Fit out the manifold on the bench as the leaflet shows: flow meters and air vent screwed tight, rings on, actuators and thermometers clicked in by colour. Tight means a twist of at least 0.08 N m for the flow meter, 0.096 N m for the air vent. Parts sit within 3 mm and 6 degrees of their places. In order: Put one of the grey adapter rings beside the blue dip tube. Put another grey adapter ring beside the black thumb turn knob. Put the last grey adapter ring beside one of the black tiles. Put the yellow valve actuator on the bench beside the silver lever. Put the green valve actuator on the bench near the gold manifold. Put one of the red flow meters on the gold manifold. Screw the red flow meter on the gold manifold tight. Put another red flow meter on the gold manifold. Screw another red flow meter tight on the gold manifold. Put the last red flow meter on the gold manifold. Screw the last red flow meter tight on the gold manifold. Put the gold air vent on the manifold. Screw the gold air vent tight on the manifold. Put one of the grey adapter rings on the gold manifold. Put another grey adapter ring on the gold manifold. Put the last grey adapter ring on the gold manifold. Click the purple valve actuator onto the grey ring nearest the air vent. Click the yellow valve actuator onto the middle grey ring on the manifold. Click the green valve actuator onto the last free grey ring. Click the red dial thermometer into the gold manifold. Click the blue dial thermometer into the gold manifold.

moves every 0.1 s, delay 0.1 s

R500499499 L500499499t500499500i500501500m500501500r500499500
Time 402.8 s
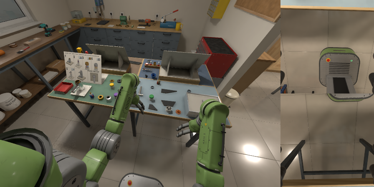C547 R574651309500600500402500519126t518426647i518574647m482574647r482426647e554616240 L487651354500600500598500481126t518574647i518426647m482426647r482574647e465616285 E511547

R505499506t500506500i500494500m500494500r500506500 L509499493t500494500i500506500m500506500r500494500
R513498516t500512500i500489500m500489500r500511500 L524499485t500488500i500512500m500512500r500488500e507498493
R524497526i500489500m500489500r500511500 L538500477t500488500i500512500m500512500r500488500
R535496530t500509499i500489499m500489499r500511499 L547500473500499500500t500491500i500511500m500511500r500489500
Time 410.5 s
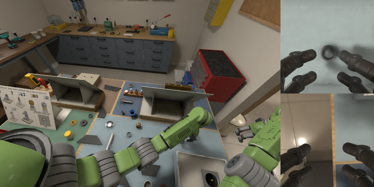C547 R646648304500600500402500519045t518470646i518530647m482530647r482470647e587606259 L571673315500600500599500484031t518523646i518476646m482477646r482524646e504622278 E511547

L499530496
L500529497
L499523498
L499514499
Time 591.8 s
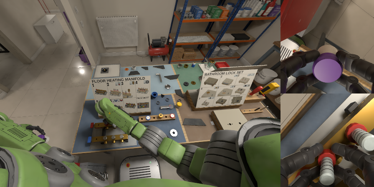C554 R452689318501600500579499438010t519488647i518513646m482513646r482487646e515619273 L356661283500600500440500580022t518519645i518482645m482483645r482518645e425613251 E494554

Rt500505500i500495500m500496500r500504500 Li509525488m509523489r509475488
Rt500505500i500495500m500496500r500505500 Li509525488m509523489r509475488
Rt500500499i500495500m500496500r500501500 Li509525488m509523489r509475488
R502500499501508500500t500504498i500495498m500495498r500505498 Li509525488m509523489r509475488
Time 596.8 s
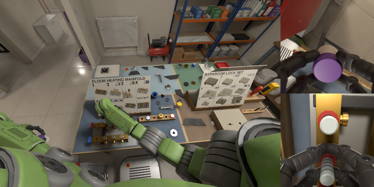C554 R452690318501600500495500400000t519496646i518504646m482505646r482496646e516623273 L356661283500600500440500580022t518519645i518482645m482483645r482518645e425613251 E494554

R502499499500557500500 Li509525488m509523489r509475488
R502498499500548500500r500541465 Li509525488m509523489r509475488
R502498499500528500500 Li509525488m509523489r509475488
Rt499533476 Li509525488m509523489r509475488
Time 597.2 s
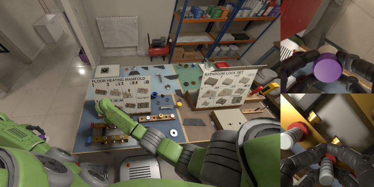C554 R452689317500600499436500423000t519495646i518504646m482505646r482496645e516625273 L356661283500600500440500580022t518519645i518482645m482483645r482518645e425613251 E494554

Li509525488m509523489r509475488
Li509525488m509523489r509475488
Li509525488m509523489r509475488
Li509525488m509523489r509475488
R502499499 L502496499i509525488m509523489r509475488
Li509525488m509523489r509475488
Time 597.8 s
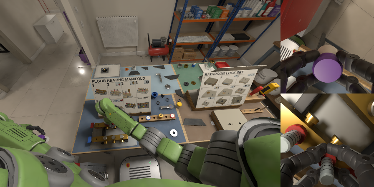C554 R452689318500600499435500424000t519495646i518504646m482505646r482496645e516625273 L356661283500600500440500580022t518519645i518482645m482483645r482518645e425613251 E494554

Li509525488m509523489r509475488
Li509525488m509523489r509475488
Rt499532477i500457464m500457465r500540466 Li509525488m509523489r509475488
Rt499522486i500469477m500468478r500529479 Li509525488m509523489r509475488
Rt500502496i500493494m500492494r500505495 Li509525488m509523489r509475488
Rt500489500i500511500m500510500r500489501 Li509525488m509523489r509475488
Rt500489501i500512501m500511501r500487502 Li509525488m509523489r509475488
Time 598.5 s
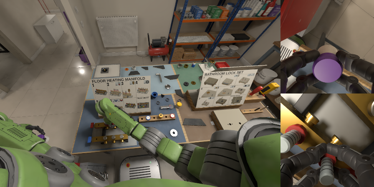C554 R452690318500600499435500424000t519494645i518505645m482506645r482495645e516625273 L356660283500600500440500580022t518519645i518482645m482483645r482518645e425613251 E494554

Ri500512502r500488502 Li509525488m509523489r509475488
R501499499i500510502r500491502 Li509525488m509523489r509475488
Ri500503500r500497500 Li509525488m509523489r509475488
R500496499 Li509525488m509523489r509475488
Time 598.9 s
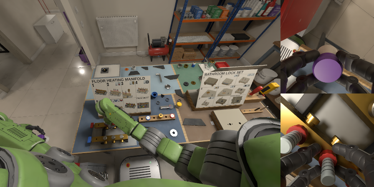C554 R452689318500600499435500424018t519484647i518517647m482516647r482483647e515625273 L356660283500600500440500580022t518519645i518482645m482483645r482518645e425613251 E494554

R501483499i500499500r500501500 Li509525488m509523489r509475488
R504470500500501500500 Li509525488m509523489r509475488
R512460501500505500500 Li509525488m509523489r509475488
R522459503500512500500 Li509525488m509523489r509475488
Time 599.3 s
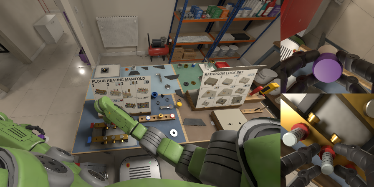C554 R453681318500600499434500424018t519483647i518517647m482517647r482483647e517622273 L356660283500600500440500580022t518519645i518482645m482483645r482518645e425613251 E494554

R535471505500525500500 Li509525488m509523489r509475488
R546487508500536499500 Li509525488m509523489r509475488
R553499509499541499500 Li509525488m509523489r509475488
R555503510499542499500 Li509525488m509523489r509475488
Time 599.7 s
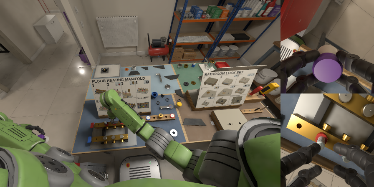C554 R467672321499600500411499454018t519483647i518517647m482517647r482483647e527624270 L356660283500600500440500580022t518519645i518482645m482483645r482518645e425613251 E494554

R556505510500542499500 Li509525488m509523489r509475488
R556505509500541499500 Li509525488m509523489r509475488
R557506509500542499500 Li509525488m509523489r509475488
R557507509500542499500 Li509525488m509523489r509475488
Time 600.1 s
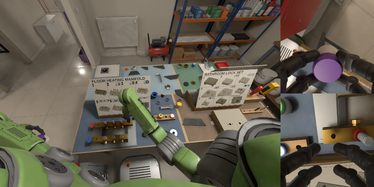C554 R490673325499600500401499511017t519483647i518517647m482517647r482483647e538629265 L356660283500600500440500580022t518519645i518482645m482483645r482518645e424613251 E494554

R558508510500542499500 Li509525488m509523489r509475488
R558508510499542499500e516505490 Li509525488m509523489r509475488
R557507510500542499500e513503491 Li509525488m509523489r509475488
R557507509500542499500 Li509525488m509523489r509475488
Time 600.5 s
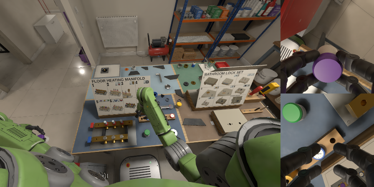C554 R512676330499600500424499565017t519483647i518517647m482517647r482483647e545631261 L356660283500600500440500580022t518519645i518482645m482483645r482518645e424613251 E494554

R557507509500542499500 Li509525488m509523489r509475488
R555507509500540499500 Li509525488m509523489r509475488
R547506508500535499500 Li509525488m509523489r509475488
R537505506500527499500 Li509525488m509523489r509475488
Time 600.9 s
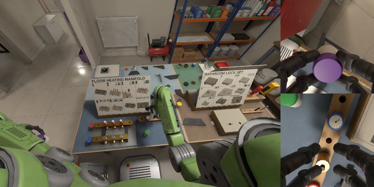C554 R534679334499600500472500596017t519483647i518517647m482517647r482483647e548634260 L356660283500600500440500580022t518519645i518482645m482483645r482518645e424612251 E494554

R522503503500515499500 Li509525488m509523489r509475488
Li509525488m509523489r509475488
Li509525488m509523489r509475488
R500499499501500500500 Li509525488m509523489r509475488
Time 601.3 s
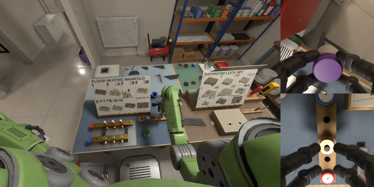C554 R541680335499600500490500599017t519483647i518517647m482517647r482483647e548634260 L356660283500600500440500580022t518519645i518482645m482483645r482518645e424612251 E494554

Li509525488m509523489r509475488
Li509525488m509523489r509475488
Li509525488m509523489r509475488
Li509525488m509523489r509475488
R501501499 Li509525488m509523489r509475488
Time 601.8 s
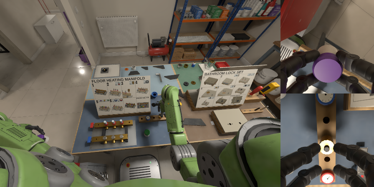C554 R541680335499600500490500600017t519483647i518517647m482517647r482483647e548634260 L356660283500600500440500580022t518519645i518482645m482483645r482518645e424612251 E494554

Li509525488m509523489r509475488
Li509525488m509523489r509475488
R501500500 Li509525488m509523489r509475488
Li509525488m509523489r509475488
Li509525488m509523489r509475488
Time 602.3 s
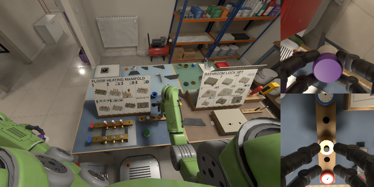C554 R541680335500600500490500599017t519483647i518517647m482517647r482483647e548635260 L356660283500600500440500580022t518519645i518482645m482483645r482518645e424612251 E494554

R501506498t500494500i500505500m500505500r500495500 Li509525488m509523489r509475488
R501515498500500499500i500506500m500506500r500494500 Li509525488m509523489r509475488
R501523498 Li509525488m509523489r509475488
R501525498500500500500 Li509525488m509523489r509475488
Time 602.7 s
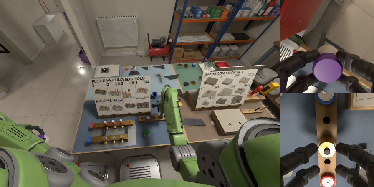C554 R541686335501600500490500599028t519478647i518522647m482521647r482479647e548636260 L356660283500600500440500580022t518519645i518482645m482483645r482518645e424612251 E494554

R501522498 Li509525488m509523489r509475488
R501515499 Li509525488m509523489r509475488
R501509499 Li509525488m509523489r509475488
Li509525488m509523489r509475488
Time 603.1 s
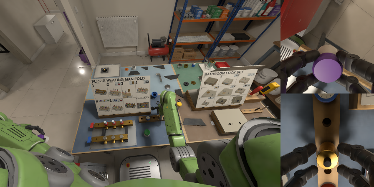C554 R541693335500600500490500599029t519478647i518523647m482523647r482478647e548639259 L356660283500600500440500580022t518519645i518482645m482483645r482518645e424612251 E494554

Li509525488m509523489r509475488
Li509525488m509523489r509475488
Rt500502500i500499500m500499500r500501500 Li509525488m509523489r509475488
Rt500506500i500493500m500493500r500506500 Li509525488m509523489r509475488
Ri500489500m500494500 Li509525488m509523489r509475488
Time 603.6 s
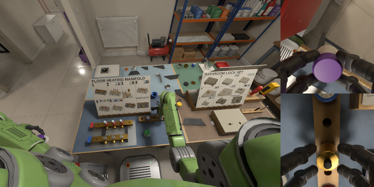C554 R541693335500600500490500599026t519480647i518521647m482521647r482479647e549639259 L356660283500600500440500580022t518519645i518482645m482483645r482518645e424612251 E494554

Rt500506500i500494500m500494500r500506500 Li509525488m509523489r509475488
Rt500506500i500494500m500494500r500506500 Li509525488m509523489r509475488
Rt500504499i500494498m500494498r500506498 Li509525488m509523489r509475488
Rt500513494i500480491m500481492r500519492 Li509525488m509523489r509475488
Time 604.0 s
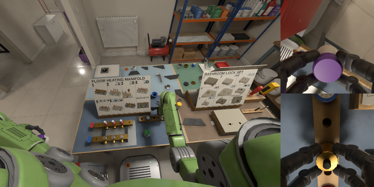C554 R541693335500600500490500599012t519486647i518514647m482514647r482486647e549639258 L356660283500600500440500580022t518519645i518482645m482483645r482518645e424612251 E494554

Rt500516492i500475487m500477488r500523488 Li509525488m509523489r509475488
Rt499514493i500479489m500480490r500521490 Li509525488m509523489r509475488
R500490499t499511494i500482491m500485492r500518491 Li509525488m509523489r509475488
R499476499t499510495i500484492m500486494r500517492 Li509525488m509523489r509475488
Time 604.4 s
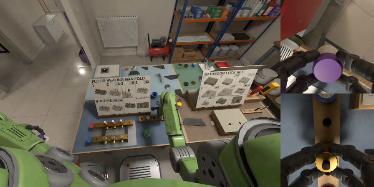C554 R541692335500600500490500599005t519489645i518510645m482510645r482488645e548638258 L356660283500600500440500580022t518519645i518482645m482483645r482518645e424612251 E494554

R495469498500492500500m500487494 Li509525488m509523489r509475488
R491473497500479500500t499511495i500482491m500484493r500519491 Li509525488m509523489r509475488
R488481496500468500500t499514493i500478489m500480490r500523488 Li509525488m509523489r509475488
R488488496499461500500t499516491i500475486m500477487r500525486 Li509525488m509523489r509475488
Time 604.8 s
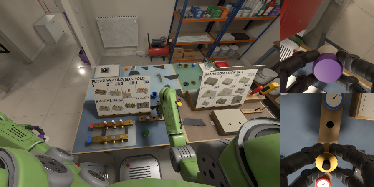C554 R538681334500600501465499594005t519489645i518510645m482510645r482488645e548635259 L356660283500600500440500580022t518519645i518482645m482483645r482518645e424612251 E494554

R488492496499457500500t499517491i500474485m500476487r500527485 Li509525488m509523489r509475488
R487494497500456500500m500477487r500526485 Li509525488m509523489r509475488
R486496496500456500500t499517491i500473484m500475486r500527484e499490498 Li509525488m509523489r509475488
R485496496500456500500t499518490i500472483m500473484r500528484 Li509525488m509523489r509475488
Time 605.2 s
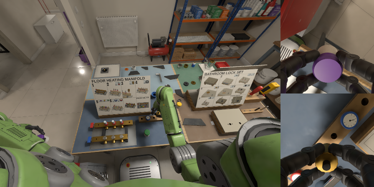C554 R532679333500600500417500556004t520490644i518509645m482509644r482489645e547632259 L356660283500600500440500580022t518519645i518482645m482483645r482518645e424613251 E494554

R485496495500456500500 Li509525488m509523489r509475488
R485496495500456501500 Li509525488m509523489r509475488
R485496495500456501500 Li509525488m509523489r509475488
R485496496500456500500t498514493i500474485m500475486r500527485 Li509525488m509523489r509475488
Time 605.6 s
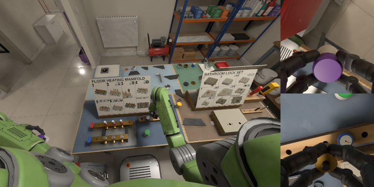C554 R525678331500600500400500496000t520493643i518508644m482509644r482489645e547629258 L356660283500600500440500580022t518519645i518482645m482483645r482518645e424613251 E494554

R486497496500457500500 Li509525488m509523489r509475488
R486496496500456500500 Li509525488m509523489r509475488
R485496495500456501500t498513493i500476486m500477487r500526486 Li509525488m509523489r509475488
R485496495500456501500t498512494i500477487m500478488r500525487 Li509525488m509523489r509475488
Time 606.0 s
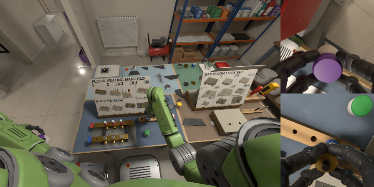C554 R519677330500600500421500438000t520493643i518508644m482509644r482489645e546626258 L356660283500600500440500580022t518519645i518482645m482483645r482518645e424613251 E494554

R485497495500456500500t498511494i500478488m500479488r500524487 Li509525488m509523489r509475488
R486496496500457500500m500480489r500523488e497489501 Li509525488m509523489r509475488
R485496496500457500500t498510494i500479489 Li509525488m509523489r509475488
R485496495500456501500m500481489r500522488 Li509525488m509523489r509475488
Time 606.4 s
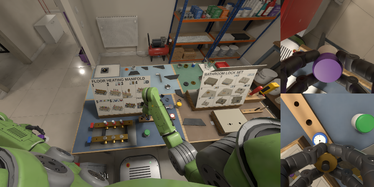C554 R512676328500600500472500404000t520493644i518508644m482509644r482488645e545623259 L356660283500600500440500580022t518519645i518482645m482483645r482518645e424613251 E494554

R485496495501456501500 Li509525488m509523489r509475488
R486496495501456501500 Li509525488m509523489r509475488
R486496496500456500500t498512494i500478488m500479488r500525487 Li509525488m509523489r509475488
R485495496500456500500t498513493i500476486m500478487r500526486 Lt498482492i509525488m509523489r509475488
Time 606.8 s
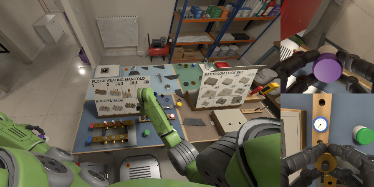C554 R506674327500600500535500406000t520493643i518508644m482509644r482488645e544620260 L356660283500600500440500580022t518519645i518482645m482483645r482518645e424613251 E494554

R485495496500457500500 Li509525488m509523489r509475488
R485496495500457501500 Li509525488m509523489r509475488
R485496495500456501500e495496503 Li509525488m509523489r509475488
R486496496501456500500e495500504 Li509525488m509523489r509475488
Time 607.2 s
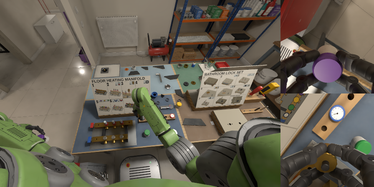C554 R499673325500600499583500444000t520493643i518508644m482508644r482488645e542617261 L356660283500600500440500580022t518519645i518482645m482483645r482518645e424613251 E494554

R485496496501456500500e494501504 Li509525488m509523489r509475488
R486496495500456501500e494498504 Li509525488m509523489r509475488
R485496495500456501500e494497504 Li509525488m509523489r509475488
R485496495500457501500e493498504 Li509525488m509523489r509475488
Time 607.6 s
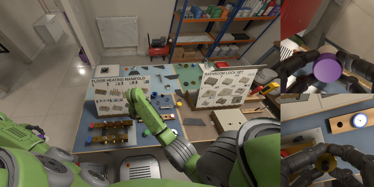C554 R493671324500600500600500504000t520493643i518508644m482508644r482488645e539617262 L356660283500600500440500580022t518519645i518482645m482483645r482518645e424613251 E494554

R485496495500457500500e493498505 Li509525488m509523489r509475488
R486495496500456500500e492498505 Li509525488m509523489r509475488
R486496496500456500500e493498504 Li509525488m509523489r509475488
R485497495500456501500e493497504 Li509525488m509523489r509475488
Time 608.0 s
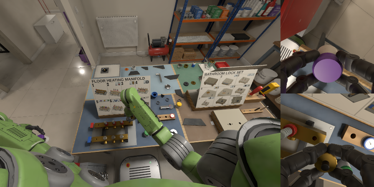C554 R486670322500600500579500562000t520493643i518508644m482508644r482488645e536616264 L356660283500600500440500580022t518519645i518482645m482483645r482518645e424613251 E494554

R486496495500458501500 Li509525488m509523489r509475488
R487496496500461501500 Li509525488m509523489r509475488
R492497497500473500500 Li509525488m509523489r509475488
R497498499500487500500 Li509525488m509523489r509475488
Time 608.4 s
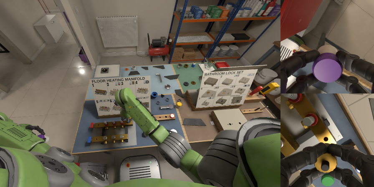C554 R481669321500600500537500593000t520493643i518508644m482508644r482488645e534614265 L356660283500600500440500580022t518519645i518482645m482483645r482518645e425613251 E494554

R500499499 Li509525488m509523489r509475488
Li509525488m509523489r509475488
Li509525488m509523489r509475488
R502505499 Li509525488m509523489r509475488
R502516498501500501500 Li509525488m509523489r509475488
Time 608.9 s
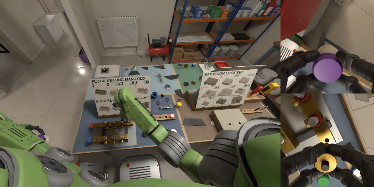C554 R480669321500600499534500594000t520493643i518508644m482508644r482488645e534614265 L356660283500600500440500580022t518519645i518482645m482483645r482518645e424613251 E494554

R501523498 Li509525488m509523489r509475488
R501523498 Li509525488m509523489r509475488
R501517499 Li509525488m509523489r509475488
R501513498 Li509525488m509523489r509475488
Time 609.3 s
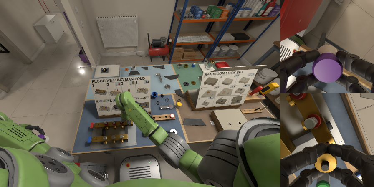C554 R480678320500600500534500594000t520493643i518508644m482508644r482488645e534618265 L356660283500600500440500580022t518519645i518482645m482483645r482518645e424613251 E494554

R501510499 Li509525488m509523489r509475488
R501509499 Li509525488m509523489r509475488
R502506499 Li509525488m509523489r509475488
R501503499 Li509525488m509523489r509475488
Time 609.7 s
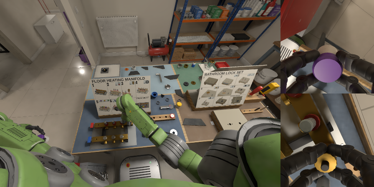C554 R480683320500600500534500594000t520493643i518508644m482508644r482488645e535620265 L356660283500600500440500580022t518519645i518482645m482483645r482518645e424613251 E494554

Li509525488m509523489r509475488
Li509525488m509523489r509475488
Li509525488m509523489r509475488
R501499497500514500500 Li509525488m509523489r509475488
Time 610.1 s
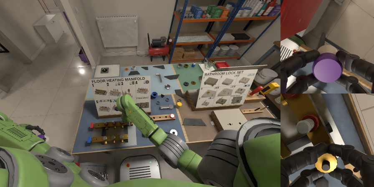C554 R480683320500600500534500594000t520493643i518508644m482508644r482489644e534620264 L356660283500600500440500580022t518519645i518482645m482483645r482518645e425613250 E494554

R501499497500536500500 Li509525488m509523489r509475488
R501499497500551500500 Li509525488m509523489r509475488
R501499497500556500500 Li509525488m509523489r509475488
R501499497500557500500 Li509525488m509523489r509475488
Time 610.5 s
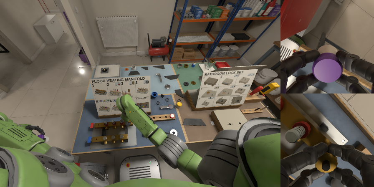C554 R481683320500600500576500565000t520493643i518508644m482508644r482489644e534622265 L356660283500600500440500580022t518519645i518482645m482483645r482518645e424613250 E494554

R501499498500557501500 Li509525488m509523489r509475488
R501499498501557500500 Li509525488m509523489r509475488
R500499498500558500500 Li509525488m509523489r509475488
R500499499500557500500 Li509525488m509523489r509475488
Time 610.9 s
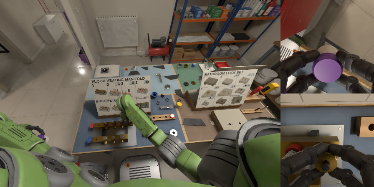C554 R481683320500600500600500500000t520493643i518508644m482508644r482489644e534625265 L356660283500600500440500580022t518519645i518482645m482483645r482518645e424613251 E494554

R501499499500557500500 Li509525488m509523489r509475488
R500499499500556500500 Li509525488m509523489r509475488
R501499499500556500500 Li509525488m509523489r509475488
R501499500500557500500 Li509525488m509523489r509475488
